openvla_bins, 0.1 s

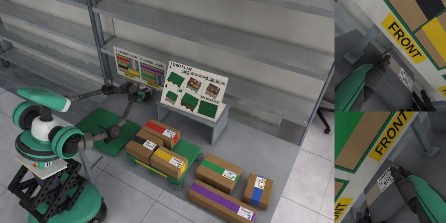R -238 -168 2400, -43 -38 82, 84 16 52, 34, tips 56 104 74, 27 148 91, 4 157 97, -18 148 92, -40 126 81. L -273 -167 2416, 96 27 -1, -12 40 -91, 34, tips 56 -104 74, 27 -148 91, 4 -158 97, -18 -149 92, -40 -126 81. Base. Camera 1643, -3 -72 -70

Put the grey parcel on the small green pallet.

128 126 125 128 128 128 49 128 128 128 128 127 130 128 127 129 128 128 128 128 127 129 128 126 126 128 128 128 50 128 128 128 128 130 130 128 130 129 128 129 129 128 128 128 128 128 128
